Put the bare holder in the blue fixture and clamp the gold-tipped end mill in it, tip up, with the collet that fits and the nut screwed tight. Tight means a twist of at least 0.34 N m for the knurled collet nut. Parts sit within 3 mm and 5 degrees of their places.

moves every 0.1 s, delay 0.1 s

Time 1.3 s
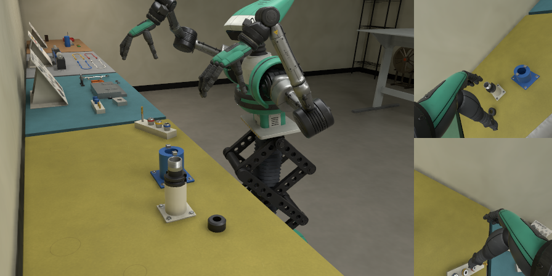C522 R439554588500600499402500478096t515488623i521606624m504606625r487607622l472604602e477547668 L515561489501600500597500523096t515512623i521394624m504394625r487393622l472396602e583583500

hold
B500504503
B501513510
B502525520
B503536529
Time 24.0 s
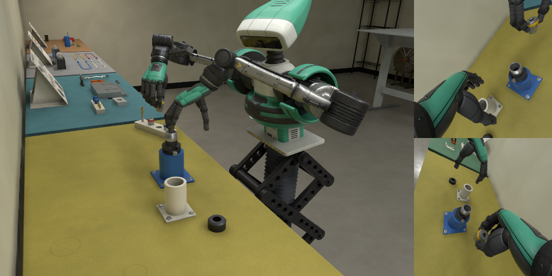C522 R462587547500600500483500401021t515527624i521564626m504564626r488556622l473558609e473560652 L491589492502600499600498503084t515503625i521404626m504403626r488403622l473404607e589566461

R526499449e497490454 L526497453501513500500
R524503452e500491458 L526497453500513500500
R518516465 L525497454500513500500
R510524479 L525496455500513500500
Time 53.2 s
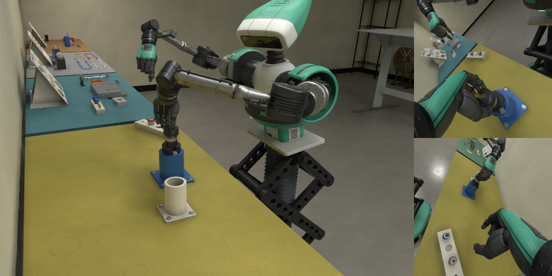C522 R444580620500600500501500400025t516519624i515574626m506544574r490541566l479539560e498570691 L475601520500600499520499402044t515482624i522424625m504423625r488429622l473427610e555563471

L498500500500556500500e457496536
L498500500500555500500
L499500500499551500500e467492537
L499500501499544500500e475480535
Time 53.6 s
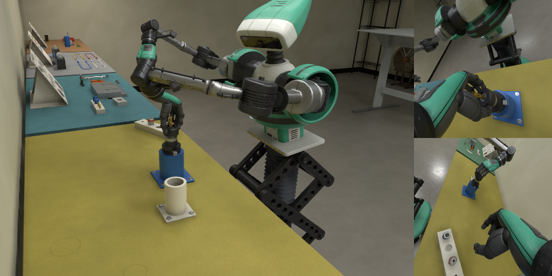C522 R444581620500600500501500400025t516519624i515574626m506544574r490541566l479539560e498571691 L475601520500600500438499421043t515482624i522423625m504423625r488429622l473427610e538563484

Re500500500 L499500502499540500500e484461537
L499500502499539500500e488452544
L499500501499541500500e490456548
L499499500500539500500e494467542
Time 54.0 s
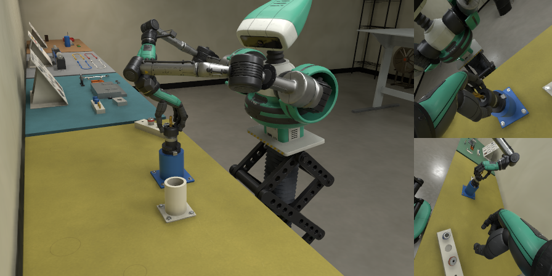C522 R444581620500600500501500400025t516519624i515574626m506544574r490541566l479539560e498571691 L475601519500600499405499467043t515482624i522424625m504423625r488429622l473427610e531550499

L500499500500526500500
hold
hold
Li499507499m501504498
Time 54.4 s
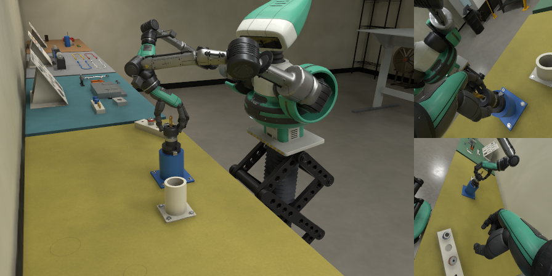C522 R444581620500600500501500400025t516519624i515574626m506544574r490541566l479539560e498571691 L475601519500600499400500497043t514482624i522424625m504423625r488429622l473427610e530542509

Lt499492499i499505500m501503499
L500500502499499500500t500498500i500501500m500501500
L501500502499494500500t500501500i500499500m500499501r500499500l500499500
L501500502500476500500t500501500i500499500m500499500r500498500l500498500e503511482
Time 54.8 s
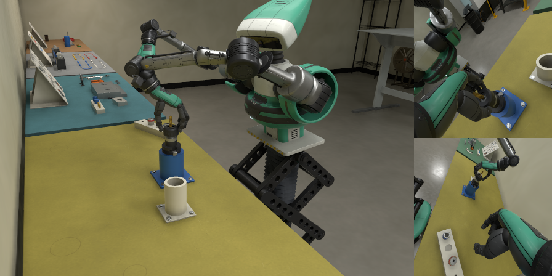C522 R444581620500600500501500400025t516519624i515574626m506544574r490541566l479539560e498571691 L475601519500600498400500496045t514483624i522423625m504423625r488429622l473427610e529542510

L501500501500458500500t500501500i500498500m500498500r500497500l500497500e507522464
L500500499500447500500t500502500i500497500m500497500r500497500l500497500e513523456
L501500498500445500500t500505500i500496500m500496500r500494500l500493500e521516455
L501500499501445500500t501504500i500498500r500491500l500493500e530514453
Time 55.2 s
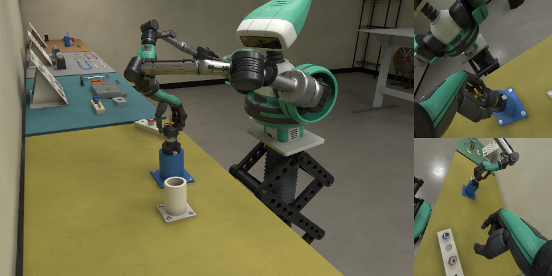C522 R444581620500600500501500400025t516519624i515574626m506544574r490541566l479539560e498571691 L475601520500600497419499441050t514485624i522420625m504420625r488425622l473423610e532548499

L502499500501445500500r500493500l500494500e536517451
L501499500501444500500t501500500e540516454
L501499500501444501500
L500499500501444501500i499500500
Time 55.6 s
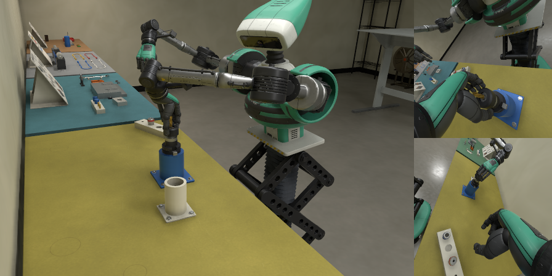C522 R444581620500600500501500400025t516519624i515574626m506544574r490541566l479539560e498571691 L475602520501600498483498401055t515488624i522419625m504418625r488418622l473416610e545554480

L501498500501445501500e546486478
L501499500501445501500
L501499501500445501500
L500499501501448501500e531469502
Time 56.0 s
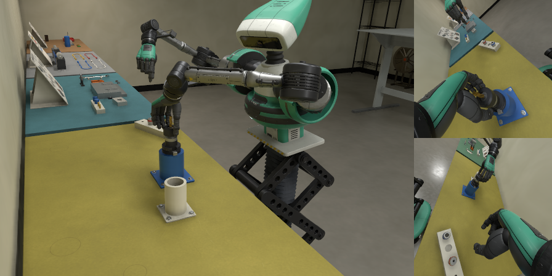C522 R444581620500600500501500400025t516519624i515574626m506544574r490541566l479539560e497571691 L475601520501600499557498418055t515488624i521419625m504418625r488417622l473416610e562550471

L500498501501451501500
L500499501500453501500
L500500501499455501500
L500499501499455500500e497467526
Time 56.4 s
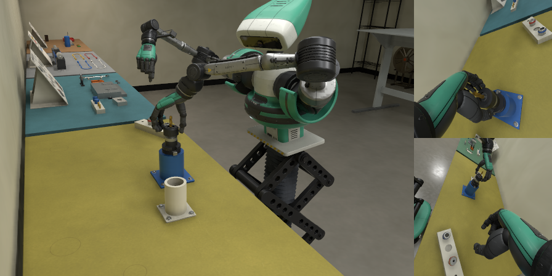C522 R444581620500600500501500400025t516519624i515574626m506544574r490541566l479539560e498571691 L475601520501600500596499473055t515488624i521419625m504418625r488417622l473416610e572536474

L500499500500453500500e488485517
L499500499499451500500e478500509
L499500498499448500500e469501513
L499499499499446500500
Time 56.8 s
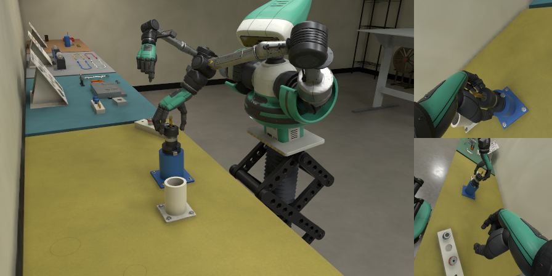C522 R444581620500600500501500400025t516519624i515574626m506544574r490541566l479539560e498571691 L475601520501600501593499538055t515488624i521419625m504418625r488417622l473416610e568528482

L499498500499445500500
L500499501499445500500e463490541
L500499500499445500500
L500499499499444500500e463509530
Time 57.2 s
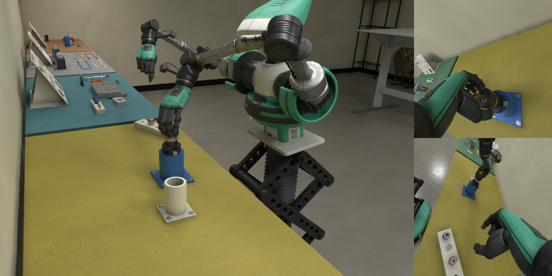C522 R444581620500600500501500400025t516519624i515574626m506544574r490541566l479539560e498571691 L475600520499600501540500592055t515488624i521419625m504418625r488417622l473416610e554525494

L500499499499444499500
L500500499500445499500
L500500500500446499500
L501501500500447499500e477516521
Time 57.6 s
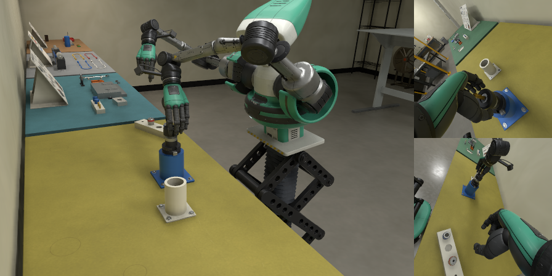C522 R444581620500600500501500400025t516519624i515574626m506544574r490541566l479539560e498571691 L474600519498600500473500596055t515488624i521419625m504418625r488417622l473416610e540530505

L501501501500454499500
L500500500500462500500
L500500500500468500500e491506512
L500500500500479500500e496498515
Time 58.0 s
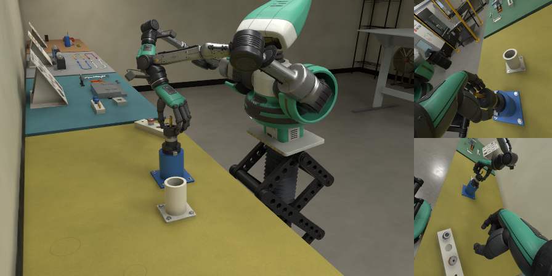C522 R444581620500600500501500400025t516519624i515574626m506544574r490541566l479539560e498571691 L474600519499600498416500554055t515488624i521419625m504418625r488417622l473416610e532536511

L500499500500491500500
hold
hold
hold
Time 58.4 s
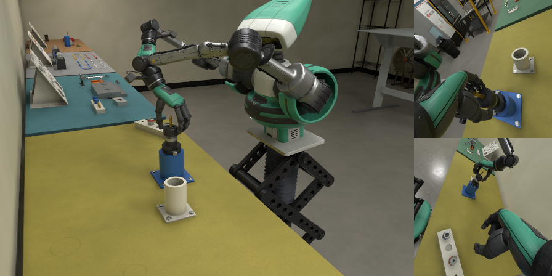C522 R444581620500600500501500400025t516519624i515574626m506544574r490541566l479539560e498571691 L475600519499600498409500542055t515488624i521419625m504418625r488417622l473416610e531536514

hold
Lt500495500i500505500m500505500r500505500l500503499
L501500500t500489500i500510500m500511500r500511500l500509499
Lt500496500i500502500m500501500r500506500l499506500
L500500499500503500500t500493499i500503499m500500499r500503500l499504500
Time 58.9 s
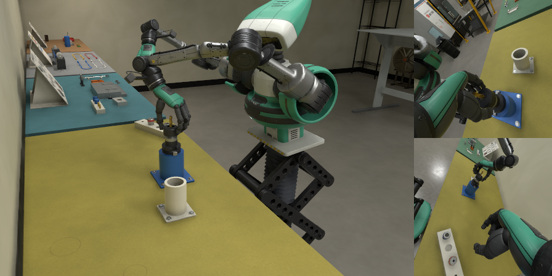C522 R444581620500600500501500400025t516519624i515574626m506544574r490541566l479539560e498571691 L475600519499600498410500543050t515486624i521421625m504420625r488420622l473418609e531536514

L500500500500521500500t501488498i500504499m500500499
L500500500500541500500i500505499
L501499501500552500500t500487498i500507499m500504499r500503500l500502500
L502499500500555500500t499488498i500508499
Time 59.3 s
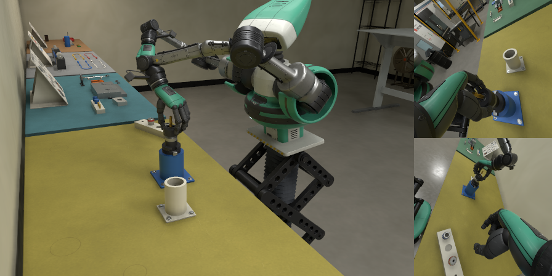C522 R444581620500600500501500400025t516519624i515574626m506544574r490541566l479539560e498571691 L474601519499600499425500566044t516482624i521423625m504422625r488425622l472424609e533533513

L502499499500555500500e524488472
L502500499500556500500t498488498m500504500e524498460
L501500499499556500500m500503500
L502499499499555500500
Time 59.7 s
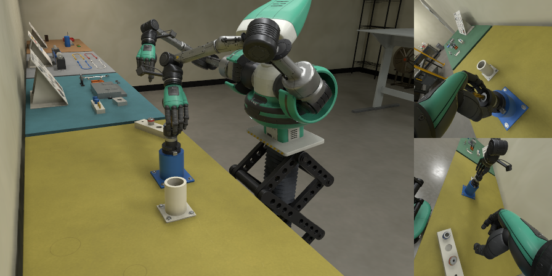C522 R444581620500600499501499400025t516519624i515574626m506544574r490541566l479539560e498571691 L474601520500600500492500600043t517482624i521424625m504423625r488428622l472426609e542529503

L502500500500555500500
L502500500500555500500e537509459
L502500499500556501500
L502500499500556501500e537521462
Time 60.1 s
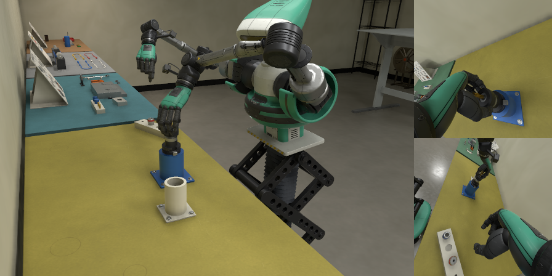C522 R444581620500600500501500400025t516519624i515574626m506544574r490541566l479539560e498571691 L474601520500600500564500577043t517482624i521424625m504423625r488428622l472426609e555530487

L501501499501555500500
L501501499501555500500t497488498i500507499e527528471
L501500499501553500500
L501500499500550501500
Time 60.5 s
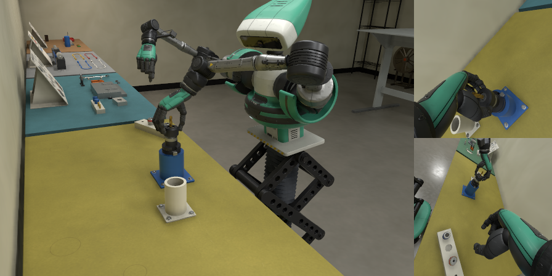C522 R444581620500600500501500400025t516519624i515574626m506544574r490541566l479539560e498571691 L475601521501600500598499520043t516482624i521424625m504423625r488428622l472426609e568540473

L500501499501549501500e499542483
L500501498501551500500e488545488
L500501497501553500500
L499501498501555500500
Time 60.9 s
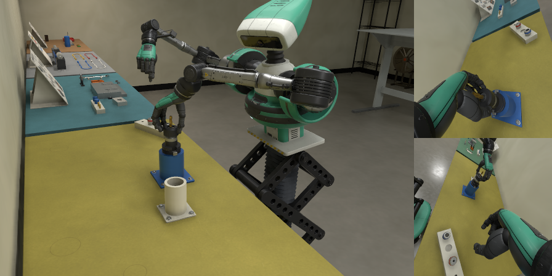C522 R444581620500600500501500400025t516519624i515574626m506544574r490541566l479539560e498571691 L475601521501600499587499451043t515482624i521424625m504423625r488428622l472426609e568554467

L499500499501556500500e464517512
L499500499501556500500
L499501500500555500500e455506525
L499501500500555500500
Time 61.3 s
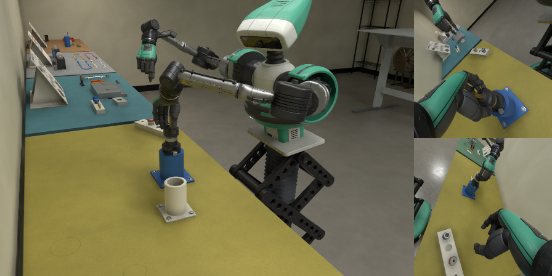C522 R444581620500600500501500400025t516519624i515574626m506544574r490541566l479539560e498571691 L475601520500600499520499402043t515482624i521424625m504423625r488428622l472426609e555562471

L499500500500556500500e455497536
L499500500500556499500
L499500501499552499500e464495539
L499501502499545499500m501505499e475483536
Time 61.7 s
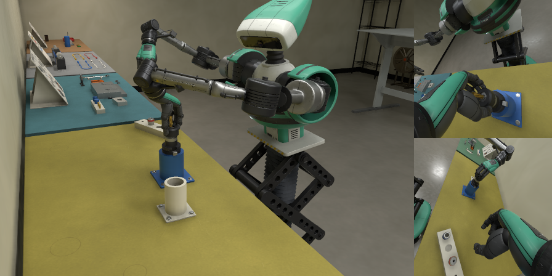C522 R444581620500600500501500400025t516519624i515574626m506544574r490541566l479539560e498571691 L475601520500600499446499416043t515482624i521424625m504423625r488428622l472426609e538563484

L500500502499541500500e484462536
L500500501500541500500e489451544
L500500501500543500500e491455547
L499499500499538500500e494470538
